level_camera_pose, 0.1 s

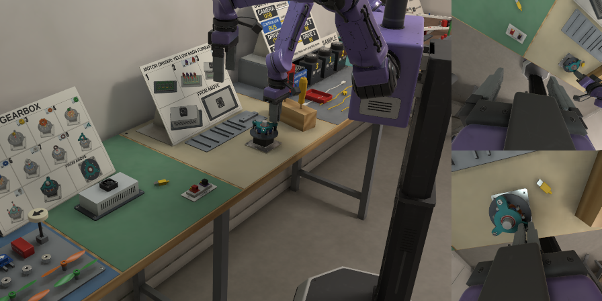R 191 796 1707, 0 100 0, 63 0 78, 8. L 7 521 1424, 0 100 0, 32 0 95, 94. Base. Camera 895, 1 48 88, 100 -2 0
R548699677500600500563500578008 L502630606500600500532500595094 B500500500

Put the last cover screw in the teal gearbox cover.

R548699677500600500563500578005
